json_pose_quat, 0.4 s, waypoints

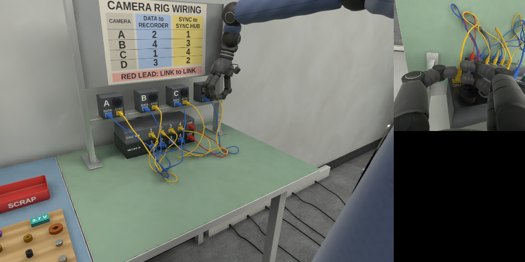R 956 -327 995, -1 27 -96, -12 96 26, 3, tips 0 -15 159, 15 10 159, -15 12 160. Base. Camera 63 336 1296, 78 -50 -38, -53 -85 2
{"arm": {"position": [0.956, -0.327, 0.995], "rotation": [0.004, -0.060, 0.989, 0.134], "gripper": 0.003, "thumb": [0.000, -0.015, 0.159], "index": [0.015, 0.010, 0.159], "middle": [-0.015, 0.012, 0.160]}, "base": [0.000, 0.000, 0.000]}

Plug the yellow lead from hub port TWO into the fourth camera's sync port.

{"arm": {"position": [0.964, -0.326, 0.996], "rotation": [0.005, -0.060, 0.989, 0.134], "gripper": 0.000, "thumb": [0.000, 0.001, 0.149], "index": [0.015, -0.002, 0.152], "middle": [-0.015, -0.003, 0.152]}}
